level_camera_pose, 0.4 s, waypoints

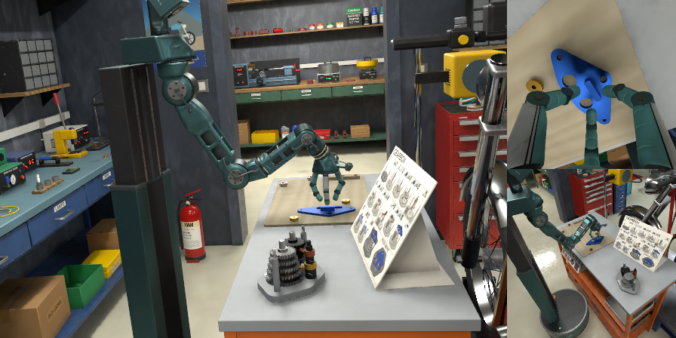R 208 571 1807, 0 100 0, -94 0 -35, 41, tips 0 -29 152, 25 14 152, -25 15 153. Base. Camera 633, -2 24 97, 100 9 0
R552643702500600500406500465041t500500500i500500500m500500500 B500500500

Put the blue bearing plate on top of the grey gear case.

R552649702500600500407500465040t500501500i499499500m501499500
